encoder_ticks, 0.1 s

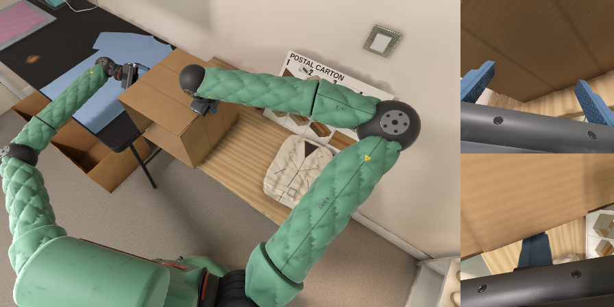R joints 127 36 -109 117 -80 86 15, 684 -96 1008, 27 -15 -95, 82 -47 31, 0. L joints 79 48 -74 77 -25 77 -137, 876 225 920, -21 -95 -24, -51 32 -80, 110. Torso joints 450. Camera 118 -226 1703, 48 6 -87, 9 -100 -2
3498,2457,808,3375,1142,3022,2220,0,2944,2593,1209,2926,1763,2921,494,110,450

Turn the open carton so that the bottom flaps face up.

3499,2492,806,3404,1129,2994,2240,0,2902,2593,1260,2948,1787,2895,385,110,452
